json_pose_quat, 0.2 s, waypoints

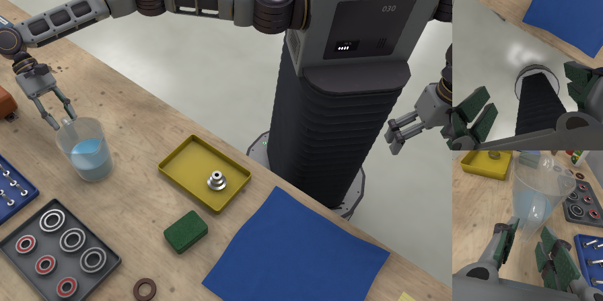R 226 -854 104, 61 46 -64, 60 -80 0, 40. L 507 -26 256, 0 0 -100, 0 -100 0, 112. Camera 931 -480 879, -58 6 -81, 10 99 0
{"right": {"position": [0.226, -0.854, 0.104], "rotation": [0.134, -0.860, -0.286, -0.400], "gripper": 0.040}, "left": {"position": [0.507, -0.026, 0.256], "rotation": [0.001, -1.000, 0.000, 0.001], "gripper": 0.112}}

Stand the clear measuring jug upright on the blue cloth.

{"right": {"position": [0.221, -0.857, 0.108]}, "left": {"rotation": [0.001, -1.000, 0.000, 0.000]}}
